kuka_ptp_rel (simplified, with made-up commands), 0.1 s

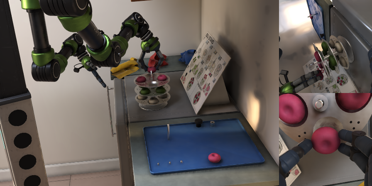R joints -45 37 64 -39 -91 -107, 564 168 1022, 0 -1 -100, -85 53 0, 37, tips 0 -28 145, 12 27 147, -12 26 147. L joints 52 -9 107 34 -106 -136, 345 299 985, 18 -92 -35, 30 39 -87, 126, tips 0 75 145, 12 -74 147, -12 -74 147. Torso joints 747. Base. Camera -230 -1378 1704, 38 82 -42, 89 -45 -7

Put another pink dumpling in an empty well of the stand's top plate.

R: PTP_REL {A1 -0.04, A2 0.00, A3 -0.30, A4 -0.01, A5 0.21, A6 0.22}
R: GRIP(22.5)
